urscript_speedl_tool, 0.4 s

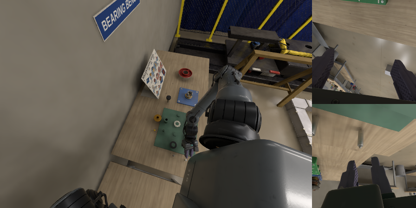R 227 806 50, 2 75 -66, 96 16 22, 25. L -114 525 -222, 33 76 -56, 52 35 78, 94. Base. Head -66 60. Camera 1765, 0 87 50, 100 0 0

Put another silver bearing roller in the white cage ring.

speedl(in_tool([-0.030, -0.025, 0.063, 0.01, -0.16, 0.52]), a=5) # right
rq_move(186) # right
speedl(in_tool([0.000, 0.000, 0.000, 0.00, 0.00, 0.00]), a=5) # left
rq_move(0) # left
set_base([0.000, 0.000, 0.000])
set_head([0.00, 0.00])
